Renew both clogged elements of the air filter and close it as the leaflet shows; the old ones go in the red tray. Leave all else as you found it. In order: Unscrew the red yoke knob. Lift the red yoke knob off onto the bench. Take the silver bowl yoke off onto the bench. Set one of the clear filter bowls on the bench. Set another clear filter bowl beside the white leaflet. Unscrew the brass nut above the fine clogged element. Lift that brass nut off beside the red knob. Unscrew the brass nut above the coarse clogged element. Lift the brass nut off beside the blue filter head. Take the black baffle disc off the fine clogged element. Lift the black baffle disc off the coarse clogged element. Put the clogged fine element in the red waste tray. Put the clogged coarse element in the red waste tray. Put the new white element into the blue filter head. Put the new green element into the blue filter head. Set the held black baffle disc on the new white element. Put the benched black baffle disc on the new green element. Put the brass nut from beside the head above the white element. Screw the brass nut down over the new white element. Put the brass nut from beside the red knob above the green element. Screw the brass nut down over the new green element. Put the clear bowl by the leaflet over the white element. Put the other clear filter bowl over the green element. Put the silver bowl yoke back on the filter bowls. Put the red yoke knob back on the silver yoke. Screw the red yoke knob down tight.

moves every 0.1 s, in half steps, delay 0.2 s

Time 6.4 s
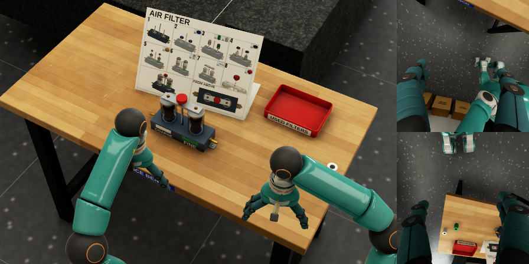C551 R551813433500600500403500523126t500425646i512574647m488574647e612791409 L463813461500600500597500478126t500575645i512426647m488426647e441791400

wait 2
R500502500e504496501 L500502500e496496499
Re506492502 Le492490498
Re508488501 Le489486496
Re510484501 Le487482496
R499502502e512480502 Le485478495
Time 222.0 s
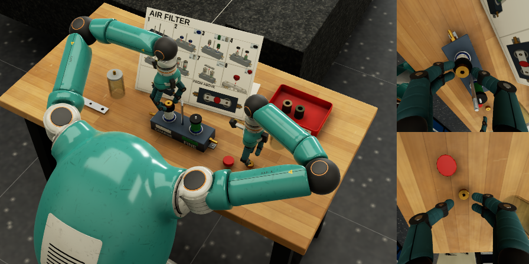C551 R544865522500600500550500587033t500475645i512525647m488524647e581801457 L478848564500600499573500568032t500525645i512476646m488476646e411799596

L497500501500380500500t500496500i500504500m500504500
L498500499500380500500t500489500i500511500m500511500e493468487
L498500499500388500500t500491497i500507498m500508498
L500498500500428500500t500498500i500502500m500503500
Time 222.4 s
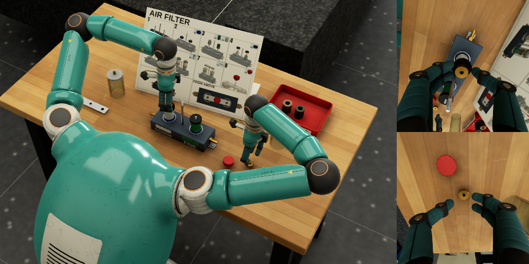C551 R544865522500600500550500587033t500475645i512525647m488524647e581801457 L478848564501600500482500598025t500521645i512479647m488479647e409793594

L500500500500482500500t500493497i500505498m500506498
L502500501500546500500t500478491i500517494m500516494
L502500501500596500500t500466480i500527487m500527487
L503500499500616500500t500469483i500525489m500524489
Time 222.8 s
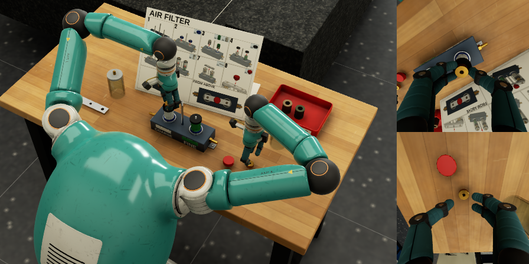C551 R544865522500600500550500587033t500475645i512525647m488524647e581801457 L478848564501600500457500591017t500517644i512483646m488483646e409792594

L503500499500620500500t500467480i500526487m500526487
L503498499500622500500t500467479i500526487m500528486e506518506
L503498497500622500500
L501498496500620500500i500525488
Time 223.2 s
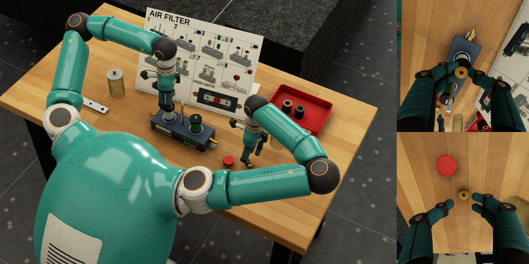C551 R544865522500600500550500587033t500475645i512525647m488524647e581801457 L478848565500600499539500592013t500515644i512485645m488484646e410797596

L499498496500620500500t500474486i500519492m500521491
L499498496500620500500t500491497i500507498m500507498
L497498495500614500500t500501500i500499500m500499500
L497498497500572500500t500502500i500498500m500498500
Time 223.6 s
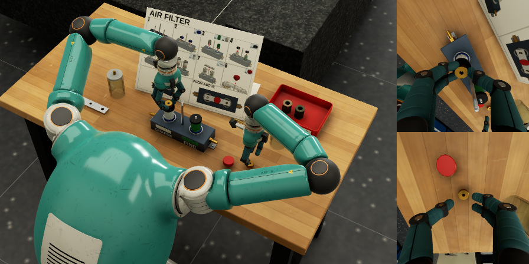C551 R544865522500600500550500587033t500475645i512525647m488524647e581801457 L478848564500600499596500527013t500515644i512485645m488484646e413803597

L498500499500518500500t500502500i500497500m500497500
L500500500500454500500t500502500i500496500m500496500e495484496
L499500502500404500500t500505500i500493500m500494500
L497498501500384500500t500506500
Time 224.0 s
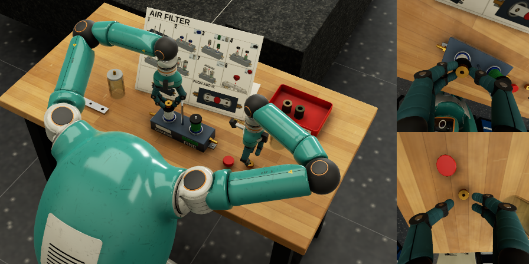C551 R544865522500600500550500587033t500475645i512525647m488524647e581801457 L478848564500600499600500491020t500519645i512482646m488482646e413804598

L497498501500380500500i500496500
L499498502500378500500i500498501e492472491
L499500502500378500500
L500500500500380500500
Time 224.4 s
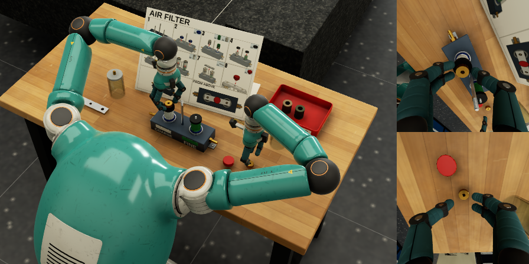C551 R544865522500600500550500587033t500475645i512525647m488524647e581801457 L478848564500600499573500569031t500525645i512476646m488477646e411798596

L500500500500380500500t500497500i500503500m500503500
L498500499500380500500t500489500i500511500m500510500e493472489
L496500499500388500500t500492498i500507498m500506499
L498500499500428500500t500499500i500502500m500501500
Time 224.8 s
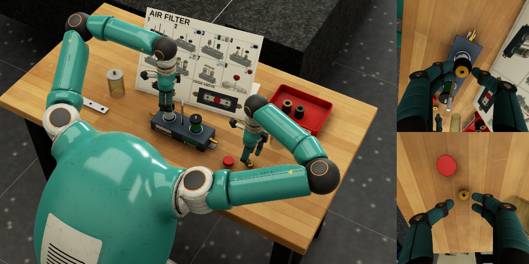C551 R544865522500600500550500587033t500475645i512525647m488524647e581801457 L478848564501600500492500600029t500524645i512477647m488478646e409793594

Lt500498500i500502500m500501500
Lt500483494i500513496m500514496
Lt500469484i500525489m500525489
L500500500500508500500t500465478i500529485m500529486
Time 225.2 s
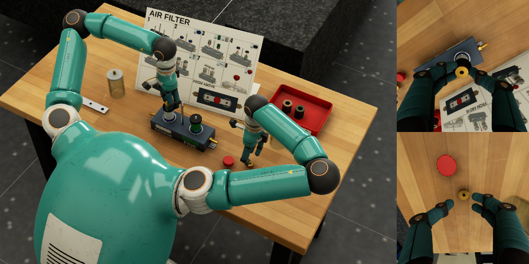C551 R544865522500600500550500587033t500475645i512525647m488524647e581801457 L477848564500600500452500587019t500518645i512482646m488482646e409791594

L502500501500550500500
L502498501500594500500i500526487
L504498501500616500500t500467479i500525488e506520508
L504500499500622500500
